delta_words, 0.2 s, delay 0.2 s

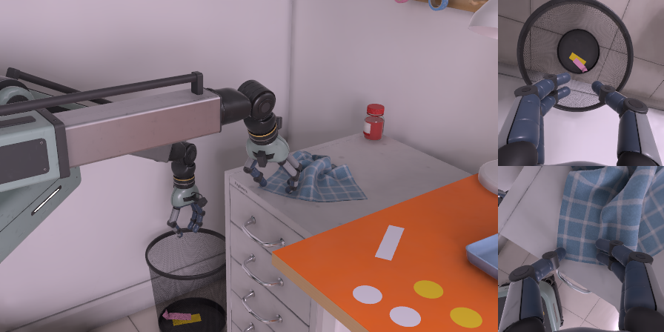R 61 592 1140, 20 91 36, 94 -7 -34, 44, tips 0 -31 145, 12 29 146, -12 31 146. L -179 900 1437, 0 100 0, -70 0 -72, 31, tips 0 25 145, 12 -23 146, -12 -23 146. Camera 1271, 0 44 90, 100 0 0

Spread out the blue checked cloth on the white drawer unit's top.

R left 1 down 2 tipright 1 close 9t500505500i500495500m500498501 L up 66 open 1t500501500i500500500m500500500
